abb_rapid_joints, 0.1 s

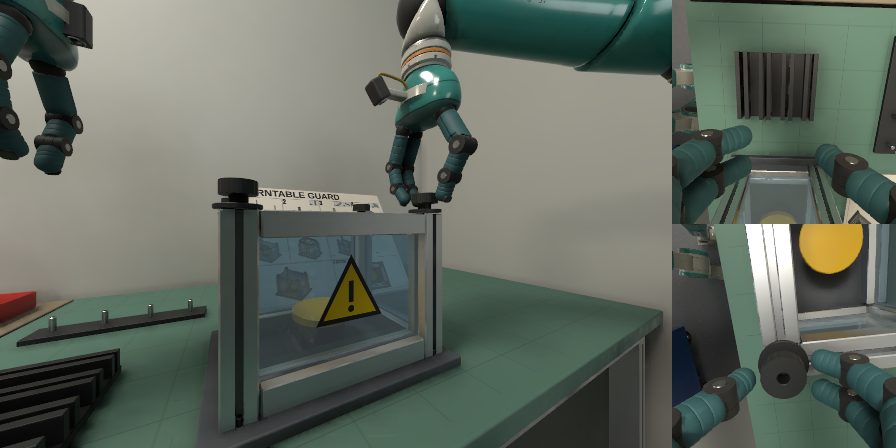R joints 112 78 -60 112 -68 105 -121, 430 -222 215, 0 0 -100, 99 10 0, 38, tips 0 -28 145, 12 27 147, -12 27 147. L joints 135 72 -86 105 -61 95 70, 448 172 239, 0 0 -100, 99 13 0, 43, tips 0 31 145, 12 -30 146, -12 -30 146. Torso joints 419. Base. Head -17 0. Camera 187 -27 174, 96 -30 0, -30 -96 0
T_ROB_R: MoveAbsJ [112.3,78.1,-59.5,112.4,-68.3,104.5,-121.4], vmax, fine, tool0;
T_ROB_R: g_MoveTo 37.9;
T_ROB_R: Set_thumb [0.0,-28.3,145.2];
T_ROB_R: Set_index [11.5,26.5,146.6];
T_ROB_R: Set_middle [-11.5,26.9,146.7];
T_ROB_L: MoveAbsJ [135.4,71.8,-85.7,105.2,-61.2,94.9,70.3], vmax, fine, tool0;
T_ROB_L: g_MoveTo 43.4;
T_ROB_L: Set_thumb [0.0,30.6,145.3];
T_ROB_L: Set_index [11.5,-29.9,146.1];
T_ROB_L: Set_middle [-11.5,-29.8,146.3];
Set_torso [419.4];
Set_base [0.0,0.0,0.0];
Set_head [-17.2,0.0];

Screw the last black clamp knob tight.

T_ROB_R: MoveAbsJ [110.2,77.4,-57.4,112.3,-69.0,105.3,-142.0], vmax, fine, tool0;
T_ROB_R: g_MoveTo 38.2;
T_ROB_R: Set_thumb [0.0,-29.1,145.3];
T_ROB_R: Set_index [11.5,27.0,146.6];
T_ROB_R: Set_middle [-11.5,26.5,146.6];
T_ROB_L: MoveAbsJ [135.0,71.7,-85.9,105.2,-61.3,94.6,70.2], vmax, fine, tool0;
T_ROB_L: g_MoveTo 43.6;
T_ROB_L: Set_thumb [0.0,31.3,145.1];
T_ROB_L: Set_index [11.5,-29.2,146.0];
T_ROB_L: Set_middle [-11.5,-29.1,146.2];
Set_torso [420.3];
Set_base [-0.1,0.0,0.0];
Set_head [-17.0,0.0];
